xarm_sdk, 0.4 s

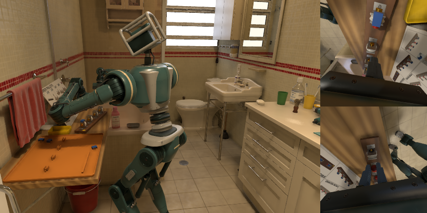R 567 -109 129, -18 28 -94, -84 -54 0, 17. L 476 98 125, 17 -37 -91, 90 43 0, 0. Base. Camera -722 993 590, 53 -79 -30, -83 -56 2
right.set_servo_cartesian([566.8, -108.7, 129.2, 179.9, 19.4, -57.6])
right.set_gripper_position(128)
left.set_servo_cartesian([476.0, 97.6, 125.2, -179.9, 23.9, 115.8])
left.set_gripper_position(0)
base.move(0.0, 0.0, 0.0)

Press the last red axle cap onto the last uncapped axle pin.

right.set_servo_cartesian([586.5, -133.9, 115.6, 180.1, 33.4, -62.2])
right.set_gripper_position(66)
left.set_servo_cartesian([511.6, 11.7, 122.0, -180.2, 24.0, 116.6])
